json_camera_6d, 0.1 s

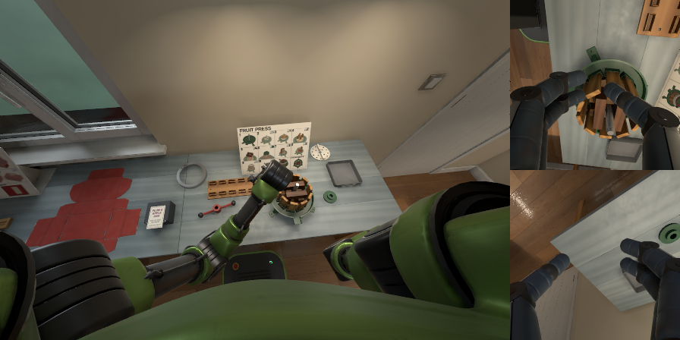R 641 204 667, 4 39 92, -93 -31 18, 55, tips 0 -37 145, 12 35 147, -12 35 147. L 64 85 729, 3 57 82, -10 -82 57, 19, tips 0 19 145, 12 -18 147, -12 -18 147. Base. Head -6 59. Camera 950, 0 -51 -86
{"right": {"position": [0.641, 0.204, 0.667], "rotation": [-0.352, 0.867, -0.352, -0.935, -0.308, 0.175], "gripper": 0.055, "thumb": [0.000, -0.037, 0.145], "index": [0.012, 0.035, 0.147], "middle": [-0.012, 0.035, 0.147]}, "left": {"position": [0.064, 0.085, 0.729], "rotation": [-0.994, 0.102, -0.031, -0.101, -0.817, 0.567], "gripper": 0.019, "thumb": [0.000, 0.019, 0.145], "index": [0.012, -0.018, 0.147], "middle": [-0.012, -0.018, 0.147]}, "base": [0.000, 0.000, 0.000], "head": [-0.101, 1.029]}

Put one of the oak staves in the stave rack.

{"right": {"position": [0.678, 0.222, 0.617], "rotation": [-0.519, 0.805, -0.288, -0.850, -0.452, 0.270], "gripper": 0.056, "thumb": [0.000, -0.037, 0.145], "index": [0.012, 0.036, 0.147], "middle": [-0.012, 0.036, 0.147]}, "left": {"position": [0.135, 0.103, 0.737], "rotation": [-0.998, -0.045, 0.046, 0.063, -0.815, 0.576], "gripper": 0.020, "thumb": [0.000, 0.019, 0.145], "index": [0.012, -0.018, 0.147], "middle": [-0.012, -0.018, 0.146]}, "base": [0.000, 0.000, 0.000], "head": [-0.101, 1.029]}
